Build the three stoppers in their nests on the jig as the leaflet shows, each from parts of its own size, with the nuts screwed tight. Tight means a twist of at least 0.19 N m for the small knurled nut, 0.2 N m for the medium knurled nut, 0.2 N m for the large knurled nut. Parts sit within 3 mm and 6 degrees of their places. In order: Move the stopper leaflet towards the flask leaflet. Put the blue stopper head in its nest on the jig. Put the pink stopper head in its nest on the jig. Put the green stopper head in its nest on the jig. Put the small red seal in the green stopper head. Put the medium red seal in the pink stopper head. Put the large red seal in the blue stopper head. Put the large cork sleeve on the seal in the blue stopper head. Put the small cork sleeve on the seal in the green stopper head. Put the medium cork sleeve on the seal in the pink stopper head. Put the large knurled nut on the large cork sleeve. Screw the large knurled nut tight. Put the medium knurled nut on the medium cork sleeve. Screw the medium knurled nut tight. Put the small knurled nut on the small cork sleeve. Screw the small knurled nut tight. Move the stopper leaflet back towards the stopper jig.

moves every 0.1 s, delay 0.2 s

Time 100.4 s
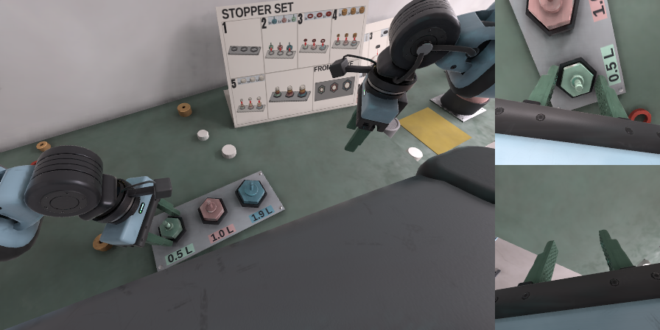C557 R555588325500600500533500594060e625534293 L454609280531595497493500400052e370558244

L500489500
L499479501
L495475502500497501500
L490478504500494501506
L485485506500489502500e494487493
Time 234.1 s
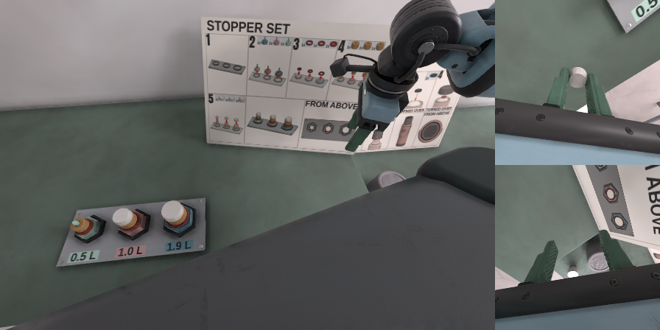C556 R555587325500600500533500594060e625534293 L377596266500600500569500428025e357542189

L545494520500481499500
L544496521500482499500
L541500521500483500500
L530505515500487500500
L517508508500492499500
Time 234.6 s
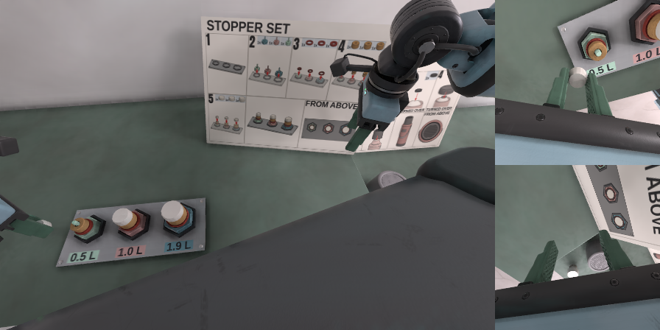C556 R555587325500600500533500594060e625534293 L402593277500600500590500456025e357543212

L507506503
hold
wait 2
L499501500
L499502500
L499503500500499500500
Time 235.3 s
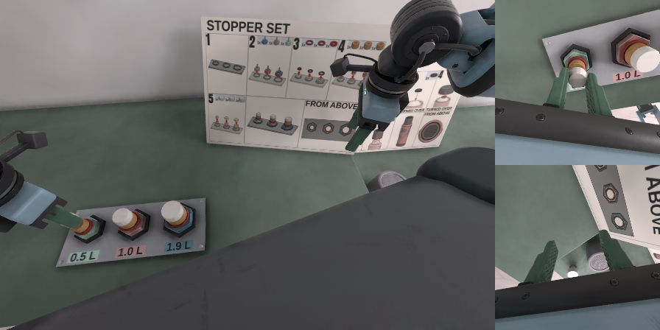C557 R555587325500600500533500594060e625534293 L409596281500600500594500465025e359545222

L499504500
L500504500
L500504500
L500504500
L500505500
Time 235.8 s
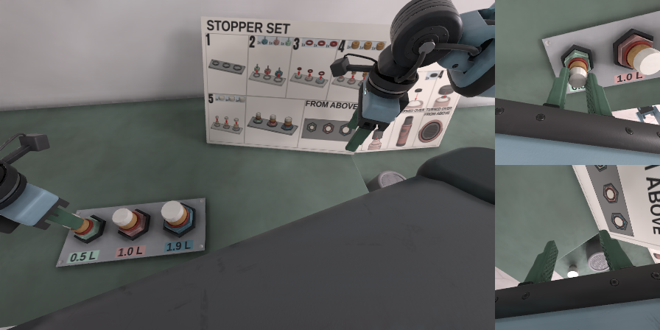C557 R555587325500600500533500594060e625534293 L409597281501600500594499466025e359546222

L500504501
hold
hold
L500502500500521500500
L500502500500542500500e500497500
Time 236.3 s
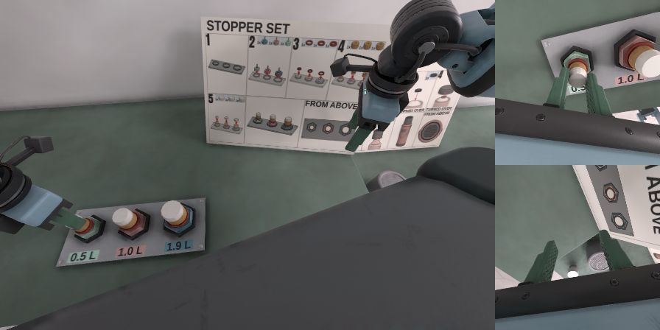C556 R555587325500600500533500594060e625534293 L409599281500600500594500466025e359547222

L500502500500549500500
L500502500500550500500
L500502500500550500500
L500502500500550500500
L499502500500550500500e499497499
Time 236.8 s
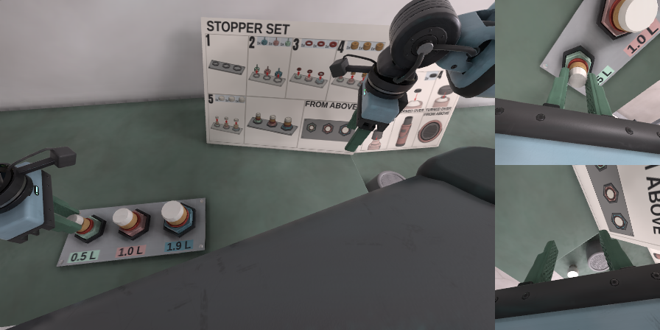C556 R555588325500600500533500594060e625534293 L408599281500600500544500410025e359546222

L499502500500550500500
L499502500500550500500
L499502500500550500500
L499502500500550500500
L500501500500550500500e500497500
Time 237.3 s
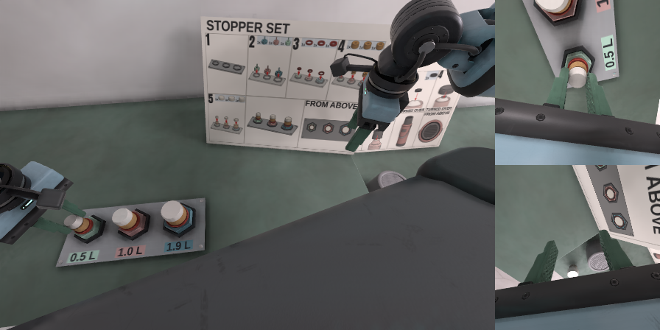C556 R555587325500600500533500594060e625534293 L408599281500600500453500412025e359546222

L500501500500550500500
L499501500500550500500
L499501500501549500500
L498502500501549500500
L498502500500550501500e500496501
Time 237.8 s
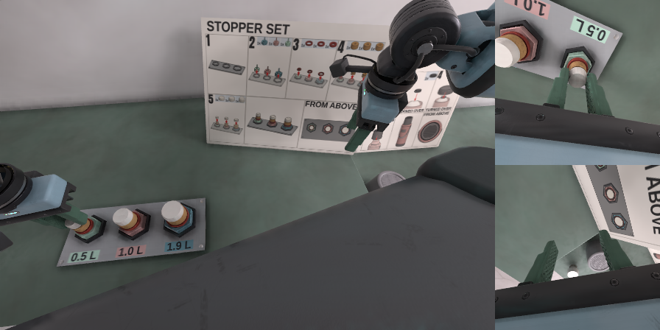C556 R555588325500600500533500594060e625534293 L408599281500600500401500486025e359546222

L499501501500542501514
L499501501500505501508
L499501500500466500500
L500500499500449500500
L501499499500445500500
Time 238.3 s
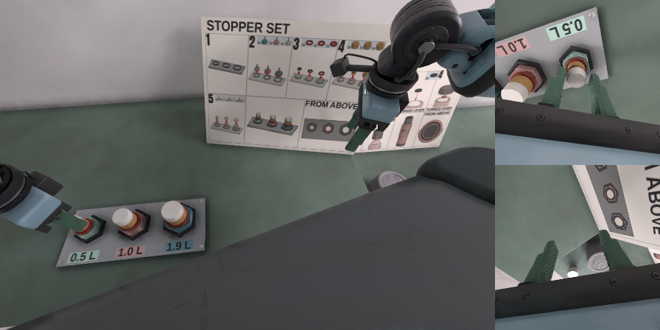C557 R555587325500600500533500594060e625534293 L408599281500600500406500533033e359545222

L500500500500445500500e500498500
L500500500500445500500
L500500500500445500500
L500500500500445500500
L500500500500445500500
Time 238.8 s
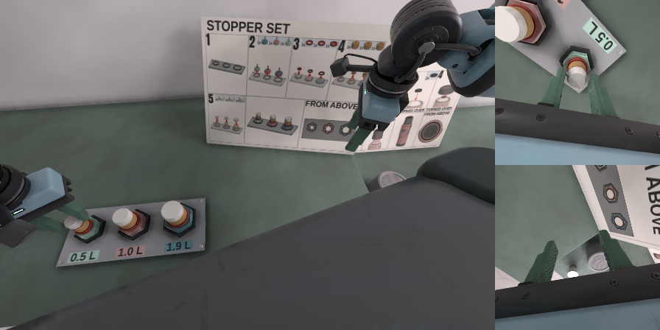C557 R555587325500600500533500594060e625534293 L408599281500600500423500436033e359545221

L500500500499445500500e500498501
L500500500499445500500
L500500500500445500500
L500501500500445500500
L500500500500446500500e500500500
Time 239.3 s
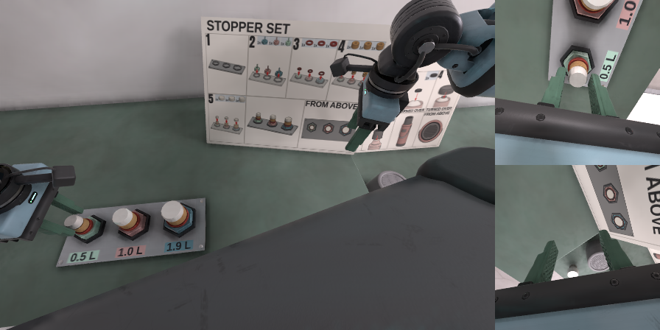C557 R555587325500600500533500594060e625534293 L408599281500600500517500402033e359546221

L500500500500445500500
L501500500500445500500
L501501500500445500500e499500499
L500500500500445500500
L499499500500445500500
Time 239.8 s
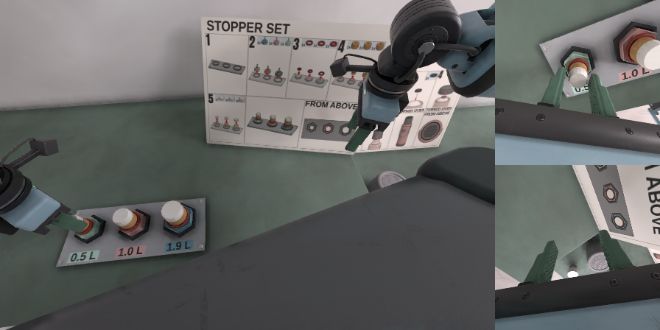C557 R555587325500600500533500594060e625534293 L409599281500600500594500465033e359547221

L500500500500445500500
L500500500500445500500e500499500
L500500499500446500500
L500500499500446500500
L500500500500445500500
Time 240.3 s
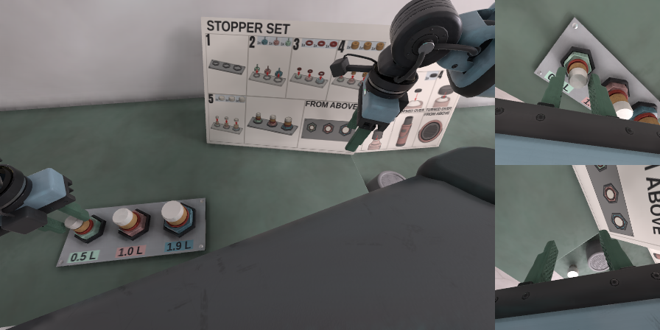C557 R555587325500600500533500594060e625534293 L409599281500600500577500563033e359547222

L501499500500445500500e500500501
L501500500500445500500
L500500500500445500500
L500500500500449500500e500500500
L500500500500468500500
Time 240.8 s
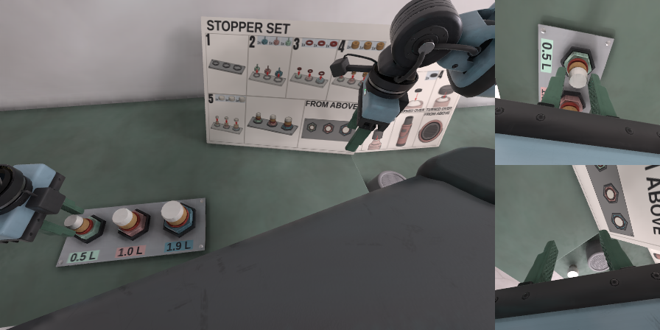C557 R555587325500600500533500594060e625534293 L409599281500600500485500599033e359547222

hold
hold
L500500500501500500500
hold
L500500499500500500500
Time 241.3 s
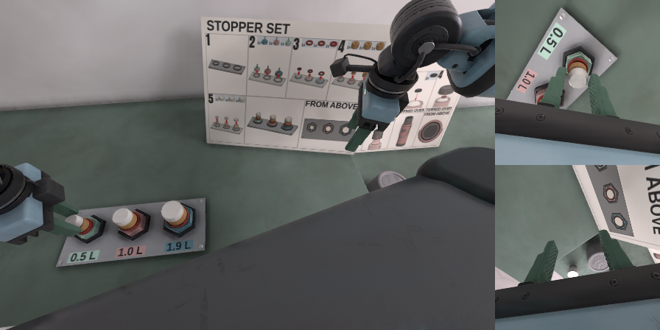C557 R555587325500600500533500594060e625534293 L409599281500600500448500586033e359548222

L500500500500504500483
L500500500500523500500
L499501500500544500500
L499501500500553500500e500497500
L500501500500555500500
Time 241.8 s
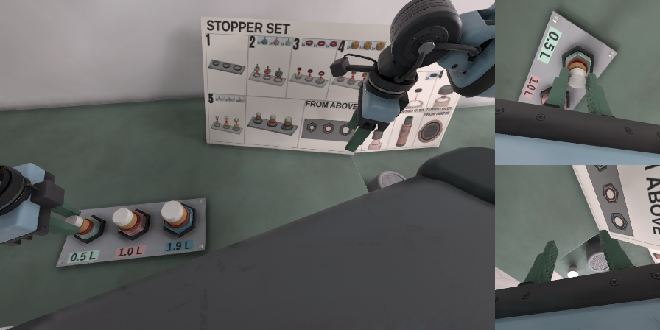C557 R555587325500600500533500594060e625534293 L409599281500600500470500595025e359548221

L500501500500555500500
L501501500500555500500
L501501500499555500500e499498500
L501501499499555500500
L501501499500555500500
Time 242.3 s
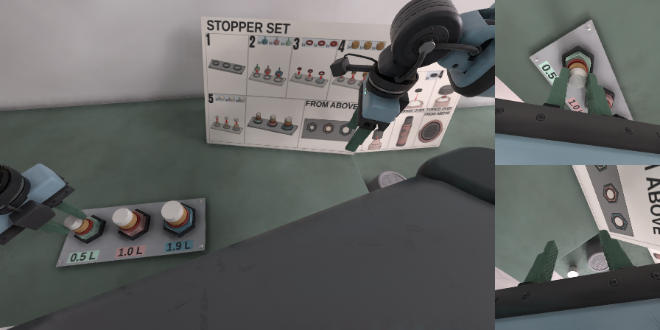C557 R555587325500600500533500594060e625534293 L409599281500600501567500574025e359547221

L501500499500555500500
L501500499499555500500e500497501
L501500499499555500500
L501500499499555499500
L501500499499556499500
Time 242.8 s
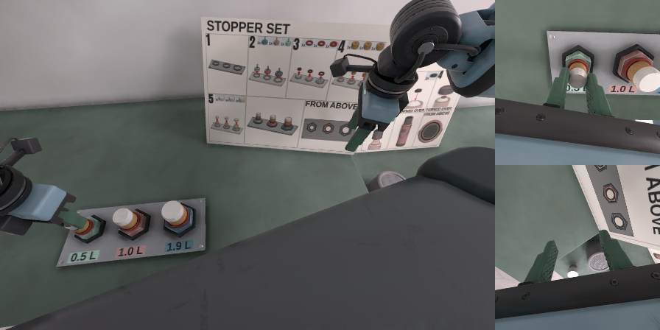C557 R555587325500600500533500594060e625534293 L409599280499600501598501480025e359547221

L501500499499556500500e500498501
L501500499499555500500
L501500499499555499500
L500500499499555499500
L500500499499555500500e500497501
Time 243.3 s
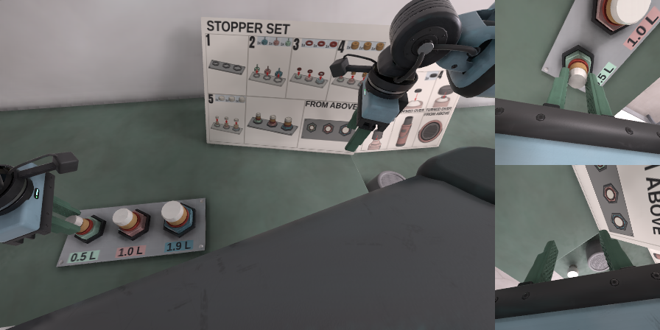C557 R555588325500600500533500594060e625534293 L408599281499600500531500405025e359546222

L500500499499555500500
L500500499499555500500
L500500498500555500500
L500500498500555500500e501497501
L500500499499555500500
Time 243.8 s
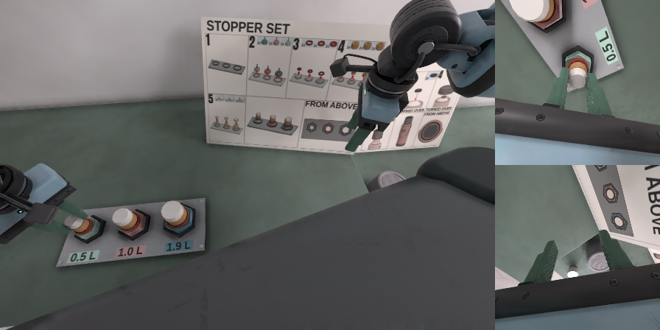C557 R555587325500600500533500594060e625534293 L409599281500600500434500425025e359546222

L499500499499555500500
L499500500499555500500
L499500500500555501500e500497501
L500500500500547501514
L500500500500509500508
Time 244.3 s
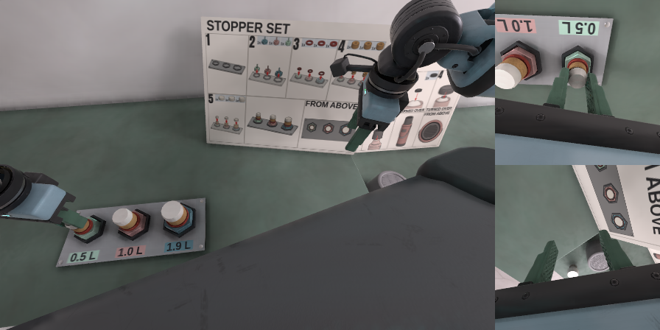C557 R555587325500600500533500594060e625534293 L409599281500600500402500520025e359546221

L500500500500467500500
L499500499500448500500
L500500499500445500500e501499501
L500500500500445500500
L500500500500445500500
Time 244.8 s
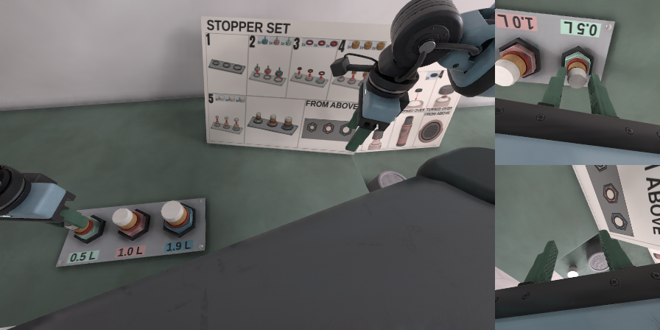C557 R555587325500600500533500594060e625534293 L408599280500600500400500493033e359546221

L500500500500445500500
L500500500500445500500e500499500
L501500500500445500500
L500500500500446500500
L500501500500446500500
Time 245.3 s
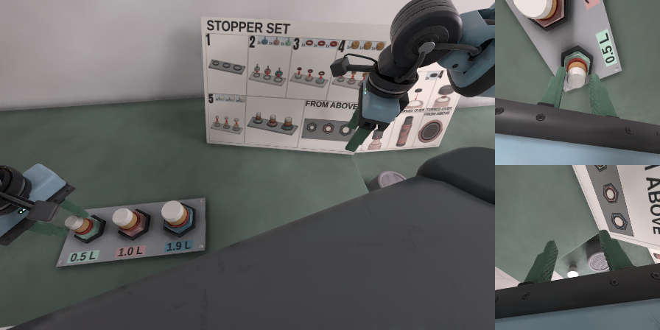C557 R555587325500600500533500594060e625534293 L408599280500600500456500410033e359546221

L499500501500445500500e500499500
L500500501500445500500
L500499500500445500500
L500500500500445500500
L500500500500445500500e500498501
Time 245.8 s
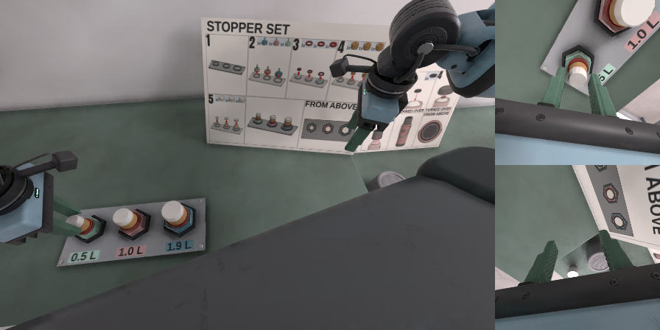C556 R555588325500600500533500594060e625534293 L408600281500600500555500416033e359546222

L501500500500445500500
L501499500500445500500
L501500500500445499500
L500500500500445499500
L500500500500445500500e500499500
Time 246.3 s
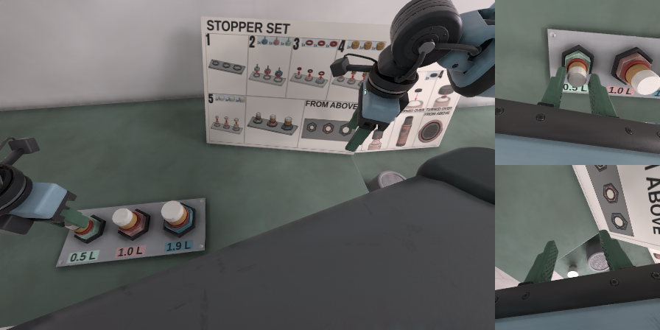C557 R555587325500600500533500594060e625534293 L409599280500600500600500506033e359547222

L500500500500445500500
L500500500500446500500
L500501500500445500500
L500500500500445500500e499499499
L500500500500445500500
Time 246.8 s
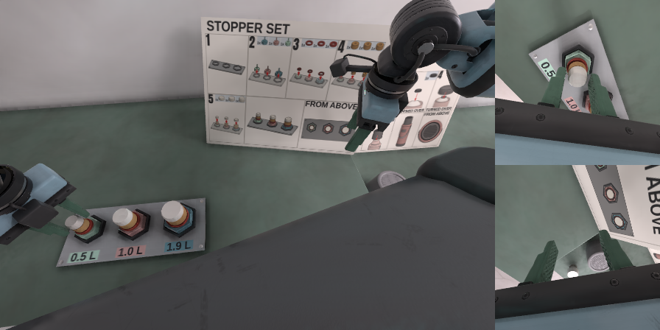C557 R555587325500600500533500594060e625534293 L409599281500600500546500589033e359548222

L500500500500445500500
L500500500500449500500
L499500500500468500500
hold
hold
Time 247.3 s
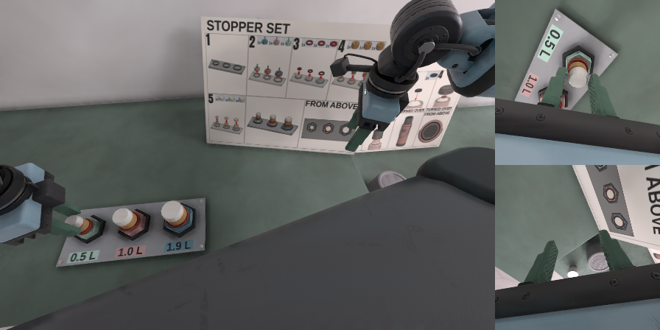C557 R555587325500600500533500594060e625534293 L409599281500600500452500588033e359548222

hold
L500500500500523500483e500496500
L500500499500546500500
L500501499500554500500
L500501499500555500500
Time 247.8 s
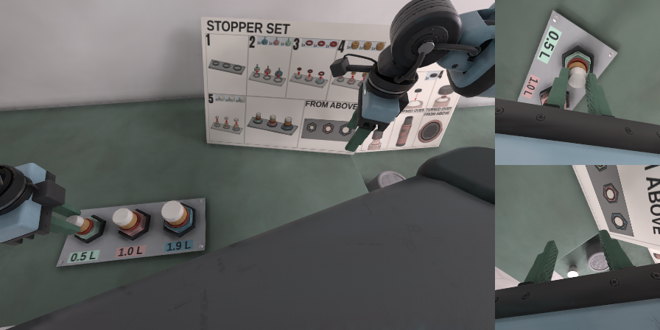C557 R555587325500600500533500594060e625534293 L409599281500600500470500595025e359548222

L500501499500556500500e501497502
L500501500500555500500
L500501499499555500500
L500501499499555500500
L500501499500555500500e501499501
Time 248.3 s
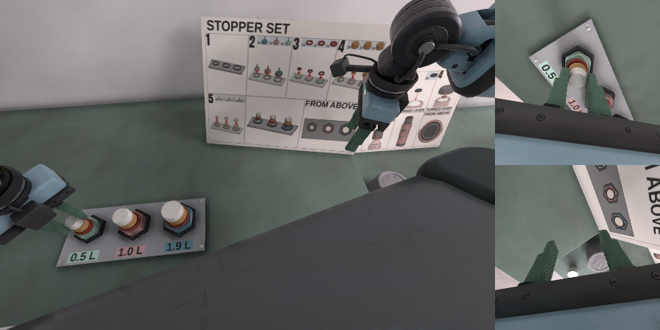C557 R555587325500600500533500594060e625534293 L409599281500600501567499574025e359547221

L500501500500555500500
L500501500499555500500
L500501500499555500500e499497500
L500500499500555500500
L500500499500555500500
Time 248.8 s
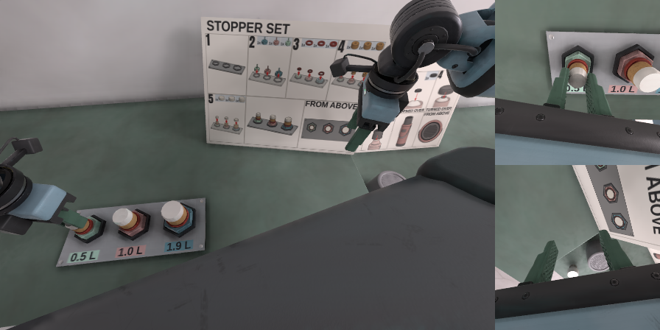C557 R555587325500600500533500594060e625534293 L409600281500600500598500479025e359547221

L500501499500555500500
L500501499499555500500e500498501
L500500499499555500500
L500500498499555501500
L500500498500555500500
